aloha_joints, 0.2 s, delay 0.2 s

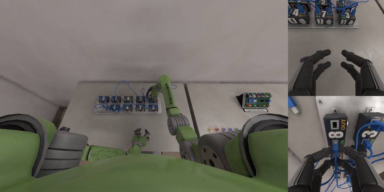R joints -7 1 37 58 61 -113 -134, 522 -45 83, 0 40 -92, -100 1 0, 6, tips 18 -11 146, 18 11 146, -18 4 145, -18 -5 145. L joints -96 -48 23 114 -8 -99 -147, 217 9 81, 60 -19 -78, -15 -98 13, 27, tips 18 21 147, 18 -21 147, -18 -21 147, -18 21 147. Torso joints 810. Base. Head 0 60. Camera 99 0 840, 49 0 -87, 0 -100 0
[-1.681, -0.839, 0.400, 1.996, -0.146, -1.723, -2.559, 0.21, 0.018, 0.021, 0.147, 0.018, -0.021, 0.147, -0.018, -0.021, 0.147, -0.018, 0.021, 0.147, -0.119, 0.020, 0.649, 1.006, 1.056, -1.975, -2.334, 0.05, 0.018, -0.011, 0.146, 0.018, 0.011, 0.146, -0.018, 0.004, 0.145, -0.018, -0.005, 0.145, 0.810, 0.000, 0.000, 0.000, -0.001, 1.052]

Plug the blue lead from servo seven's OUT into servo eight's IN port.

[-1.675, -0.839, 0.400, 1.997, -0.147, -1.718, -2.566, 0.21, 0.018, 0.021, 0.147, 0.018, -0.021, 0.147, -0.018, -0.022, 0.146, -0.018, 0.022, 0.147, -0.119, 0.037, 0.613, 0.991, 1.032, -1.931, -2.369, 0.00, 0.018, 0.017, 0.128, 0.018, -0.031, 0.116, -0.018, -0.034, 0.114, -0.018, 0.033, 0.116, 0.810, 0.000, 0.000, 0.000, -0.003, 1.053]
